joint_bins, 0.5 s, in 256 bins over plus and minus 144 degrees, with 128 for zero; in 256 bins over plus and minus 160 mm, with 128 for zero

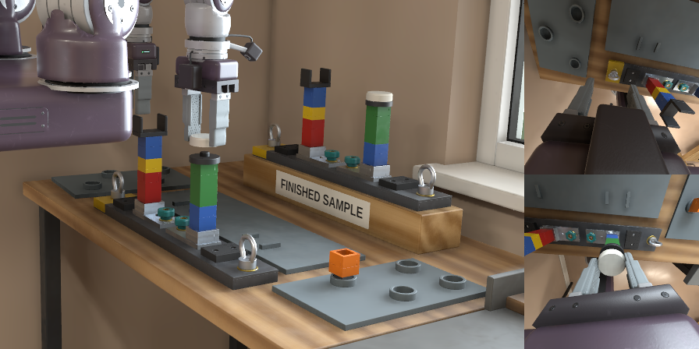R joints -24 6 34 121 1 19 9, 303 -81 200, 0 0 -100, 24 -97 0, 46. L joints 15 5 42 109 0 25 -16, 349 266 198, 0 0 -100, -1 -100 0, 62. Torso joints 768. Base. Camera -398 -1258 448, 56 80 -22, 83 -56 4

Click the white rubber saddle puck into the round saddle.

128 129 129 127 128 126 128 98 128 128 128 128 128 128 128 169 128 128 128 128
